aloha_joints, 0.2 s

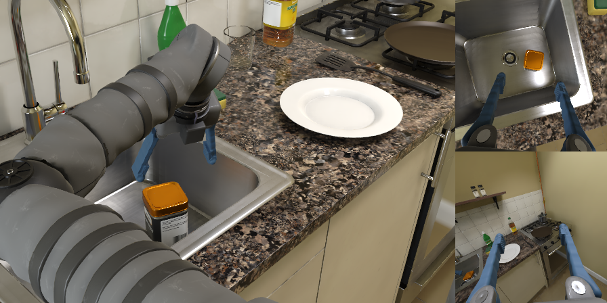R joints -9 64 75 131 -129 88 -5, 396 -532 1373, 100 -4 -7, -4 -100 -7, 124. L joints 86 37 -83 87 -142 99 27, 683 219 991, 37 5 -93, 13 -99 0, 114. Camera -118 386 1563, 79 -26 -56, -29 -96 3
[1.501, 0.647, -1.450, 1.515, -2.486, 1.727, 0.478, 0.92, -0.165, 1.125, 1.312, 2.284, -2.259, 1.541, -0.082, 1.00]

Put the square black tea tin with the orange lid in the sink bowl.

[1.524, 0.653, -1.452, 1.527, -2.475, 1.755, 0.467, 0.92, -0.165, 1.125, 1.312, 2.284, -2.260, 1.542, -0.081, 1.00]
